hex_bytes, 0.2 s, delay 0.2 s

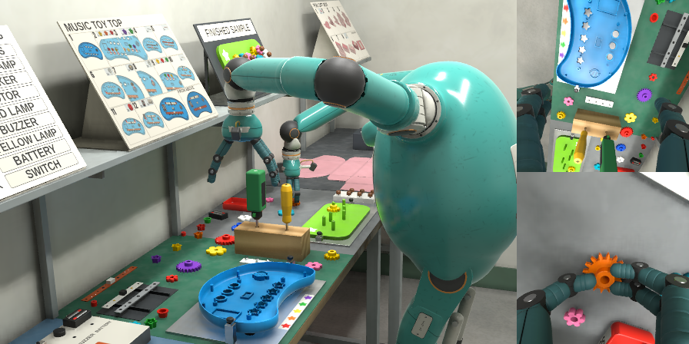R 90 667 2167, 0 100 0, 7 0 -100, 14, tips 0 -16 130, 12 16 131, -12 15 131. L -46 401 1496, -1 100 0, -98 -1 21, 126, tips 0 75 145, 12 -74 147, -12 -74 147. Base. Camera 677, -1 25 97, 100 3 0

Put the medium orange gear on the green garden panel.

800800800800800800FFF8008487DA8007D47EA8007DE7F5800800800800800800000800800800800800800800800800800800800
